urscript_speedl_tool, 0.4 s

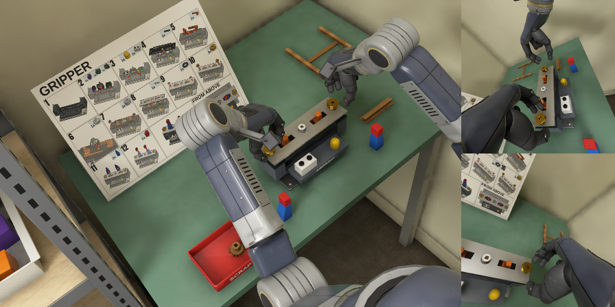R 108 795 731, -6 100 -3, -37 1 93, 34, tips 16 23 124, 24 71 125, 6 71 125, -10 40 65, -22 40 58. L -49 794 607, 11 99 1, -48 7 -87, 35, tips 15 -22 124, 24 -72 125, 6 -72 125, -10 -40 66, -22 -39 59. Base. Camera 940, -13 79 60, 99 16 0

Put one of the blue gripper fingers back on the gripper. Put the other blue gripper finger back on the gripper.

speedl(in_tool([-0.091, -0.098, 0.008, 0.10, 0.56, -0.45]), a=5) # right
rq_move(152) # right
set_thumb([0.000, -0.006, 0.000]) # right
set_index([-0.001, 0.004, 0.000]) # right
set_middle([0.000, 0.007, 0.000]) # right
set_ring([0.000, 0.000, 0.000]) # right
set_little([0.000, 0.000, 0.000]) # right
speedl(in_tool([0.063, 0.085, 0.011, 0.33, 0.34, -1.52]), a=5) # left
rq_move(149) # left
set_thumb([-0.001, 0.005, 0.001]) # left
set_index([0.000, -0.004, 0.000]) # left
set_middle([0.000, -0.005, 0.000]) # left
set_ring([0.000, 0.000, 0.000]) # left
set_little([0.000, 0.000, 0.000]) # left
set_base([0.000, 0.000, 0.000])
